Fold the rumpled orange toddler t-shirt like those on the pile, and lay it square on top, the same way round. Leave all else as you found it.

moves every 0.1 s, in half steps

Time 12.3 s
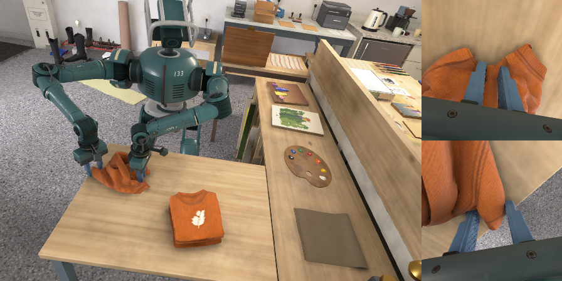C537 R408699439500600500439500420032e355624488 L457698436499600499490499400016e522621465

hold
L500508502502500498497
hold
hold
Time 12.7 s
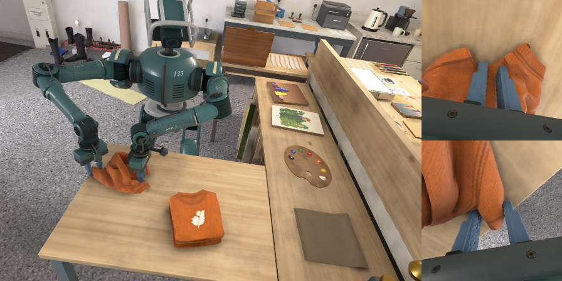C537 R408699439500600500439500420031e355624488 L456698436500600499490499400013e522621465

R498506498500500500490 L502508502502500500497
L500508502502500500497
hold
R498506500500500502497
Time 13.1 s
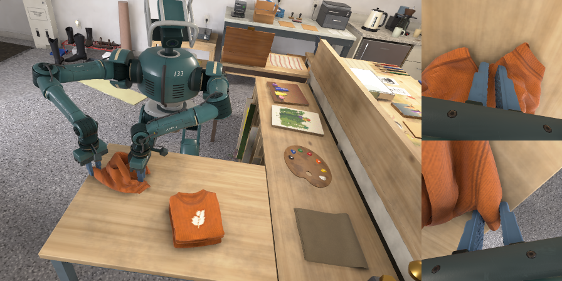C537 R408699439500600500439500420019e355624488 L456698436499600499491499400011e522622465

hold
hold
R498506500500500500491 L502508502502500500496
hold
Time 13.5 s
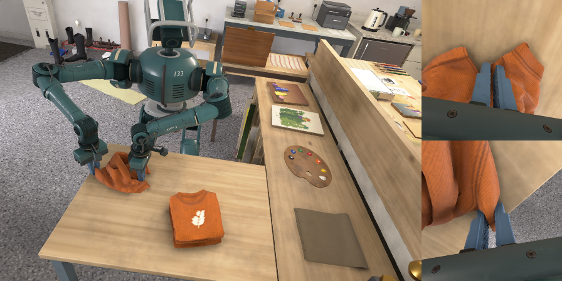C537 R408699439500600500440500420010e355624488 L457698436499600499491499400006e523622465

hold
L501508504
R498506498500502502495
R498506498500502502495
R498506500
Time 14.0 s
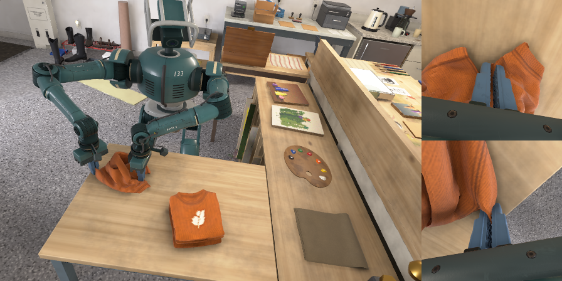C537 R408699439500600500439499421003e355624488 L456698436499600499491499400006e523622465

hold
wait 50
R498490500500496500500 L502494502
R500472500500494498500 L505476503502500500500
R504456499499492496500 L507460503502500502500
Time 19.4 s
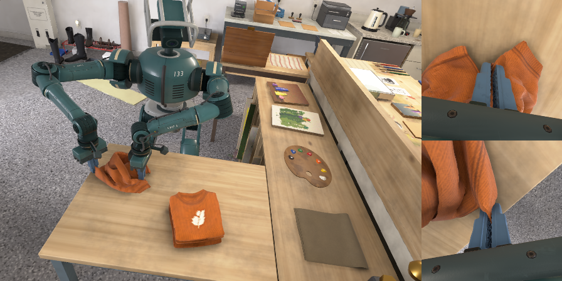C537 R408695439501600499441500419003e354623489 L457695436499600500491500400005e523621465

R504448501499492496500 L506452501
R504444501499492496500 L506446501501500504500
R504442499497490497500e498472509 L506442501501498504500e516468509
R506436501497488497500 L509438502503498503500e514466509
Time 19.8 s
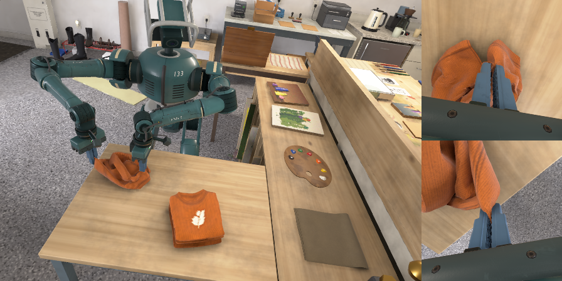C537 R409683439504600498447500415003e353619491 L458683436496600500491500400005e527615466

R507434503499488496500 L511436502503498503500
R509432502499488494500 L511432502501500506500
R510428500496488493500 L511430502502500508500
R511426502496488489500 L513428501501500512500
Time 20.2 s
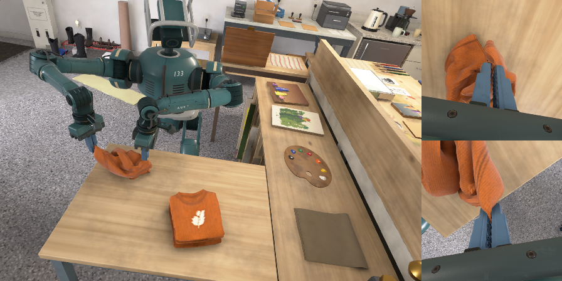C537 R411668439509600496455501411003e352614493 L461668437491600502492501400005e531610468

R513424501497488484500 L513426503501498516500e538476516
R515422503496488482500 L513424503502498518500e541476518
R517420503496488480500 L515422503502500518500e538480516
R515422503496486482500 L517422504502500518500e536482517
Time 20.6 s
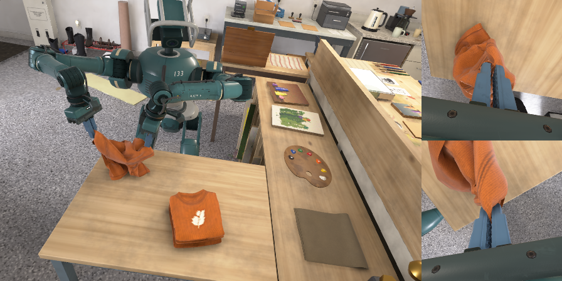C537 R414652440522597495463503407003e351611496 L464652437479598502492500400005e540605472

R517422504494486483500 L517420504502500518500e534484517
R517420504494486483500 L519420504502500518500e532486518
R518420506496488482500 L521422504502500518500e530488516
R520424506496488482500 L521424504502500518500e528488516
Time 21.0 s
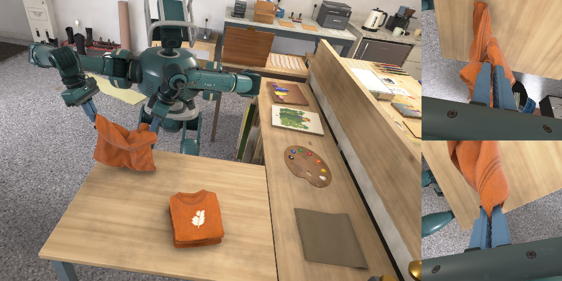C537 R418635441534594494472504404003e351607497 L468635438466594503493500400005e547602476

R520424506494488483500 L521424504502500518500e526488517
R520426506494488483500 L522424506502498518500e521490514
R518430506496488482500 L522428506503498516500e519490514
R518432506497488484500 L524430505501500516500e517490515
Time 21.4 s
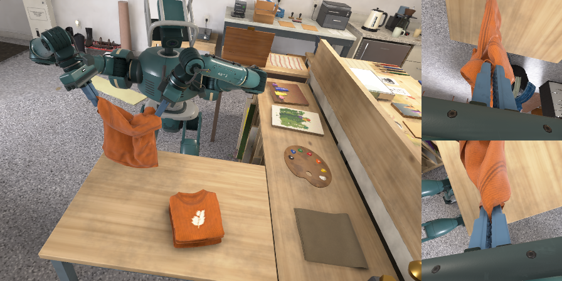C537 R422619442546588494481503402003e353604497 L473620439454589504494501400005e552600479

R518434506497488484500 L522434506501500516500e515490513
R518438508497488486500 L524438505501500514500e513492512
R518442506495490487500 L521440504501500514500e510490510
R516448507495492487500 L519446504503500512500
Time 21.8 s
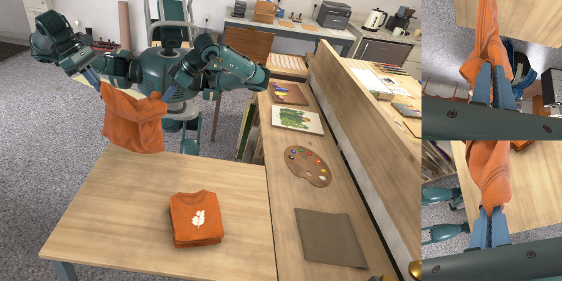C537 R425606443555583495489502401003e356601496 L477607440445583504493501400005e555598482

R513452505497492488500 L519450504503500512500
R513458505498492490500 L517456504500500510500
R513464505498494492500 L515462503500500508500
R507478503499496494500 L509478502501500506500
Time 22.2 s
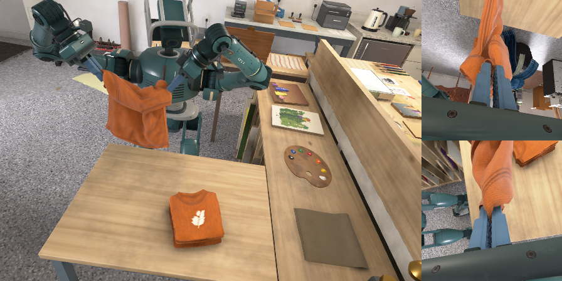C537 R428598444561579497494501400003e359599495 L481598441440580505493501400005e556596483

L502492500
hold
hold
hold
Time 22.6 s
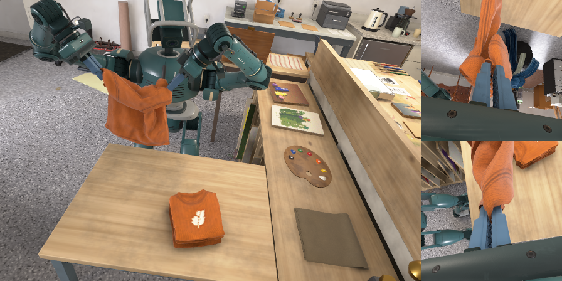C537 R428597444562579497495501400003e359599495 L481597441439579505493501400005e556596483

hold
hold
R498500502 L498500502
hold
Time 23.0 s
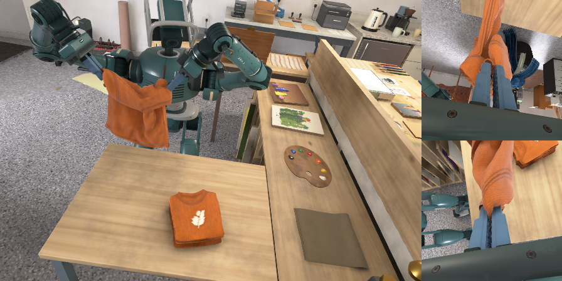C537 R428598444562579497494501400003e359599495 L481598441439579505493501400005e556596483

L500500500
hold
hold
hold
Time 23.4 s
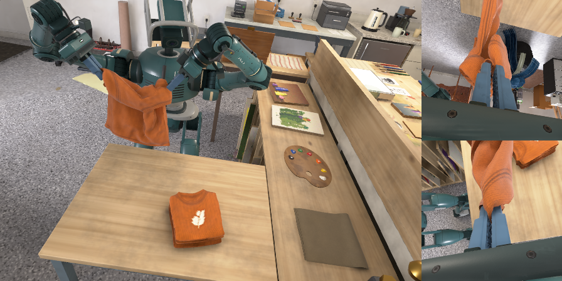C537 R428597445562579497494501400003e359599495 L481598441439579505493501400005e556596483

hold
hold
hold
hold
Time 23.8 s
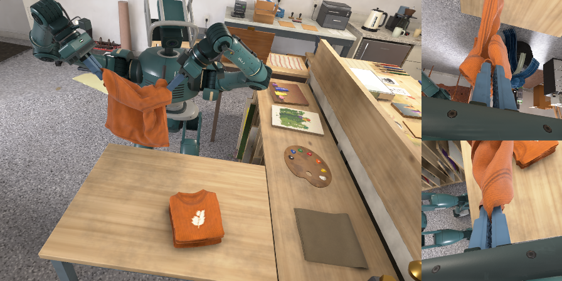C537 R428597445562579497494501400003e359599495 L481598441439579505493501400005e556596483

hold
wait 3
R497510517498500502500 L500510518500498498500
R493518536499500504500 L502518538499498496500e528502516
R490522549499500506500 L503522551499500494500e533502522
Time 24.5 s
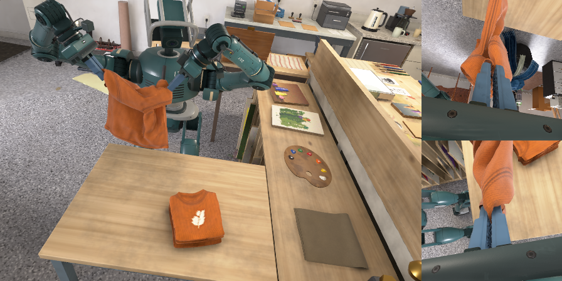C537 R427600448560580497494500400003e356600497 L481600445440580504494501400005e559597485

R491524551499500506500 L503526551499500494500e531504520
R488530550501500506500 L502530549499500494500e528506516
R488532548502500508500 L502532547499500494500e528508516
R487536546500500508500 L499534545500500492500
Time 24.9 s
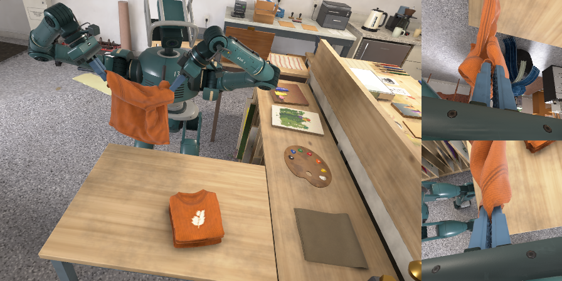C537 R425605459556582497494500400003e349603503 L481605455444583503494500400005e565598489

R488538541500500508500 L501538541500500492500
R491542533502500508500e479510525 L501542533498500492500
R492544522502500508500 L503544524498500492500
R494546510498500509500 L502546510498500492500
